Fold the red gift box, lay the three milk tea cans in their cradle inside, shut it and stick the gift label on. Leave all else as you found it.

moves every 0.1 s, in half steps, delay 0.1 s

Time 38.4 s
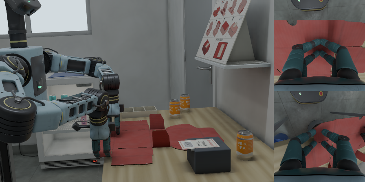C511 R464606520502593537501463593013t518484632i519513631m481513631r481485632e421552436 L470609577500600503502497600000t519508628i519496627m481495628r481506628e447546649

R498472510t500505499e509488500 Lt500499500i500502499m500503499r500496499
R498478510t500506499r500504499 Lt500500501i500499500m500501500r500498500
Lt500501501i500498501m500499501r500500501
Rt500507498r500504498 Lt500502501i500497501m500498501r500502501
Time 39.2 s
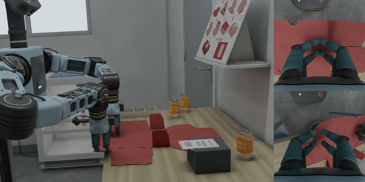C511 R464602520502593537501463593011t519487631i519513631m481513631r481487631e422550436 L470609577500600503502497600000t519509629i519493629m481493629r481507629e447546649

R502476519t500506498 L499510503r500504502
R503464530 L499512503m500496502
R502458537
R501462544
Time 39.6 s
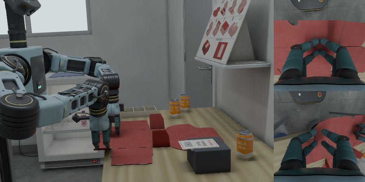C511 R464598522502593537501463593011t519487631i519513631m481513631r481488631e425551437 L470609577500600504502496600001t519510630i519492629m481492629r481509630e448546649

R503468547504500500500r500502500
R503476552508500498500 Li500496501
R502484556511500499500t500503499r500499501
R503492558513500498500t500501500
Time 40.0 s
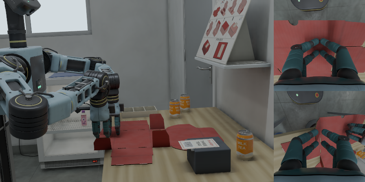C511 R464592529502592538500462592006t519492629i519513631m481513631r481492629e430553441 L470609577500600503502497600001t519509630i519492629m481492629r481508630e448546649

R503500558515500499500t500498501r500495502
R502510556518500500500t500496502r500493503
R501520553520500500500t500495502r500491503
R502530546520500500500t500494502r500490503
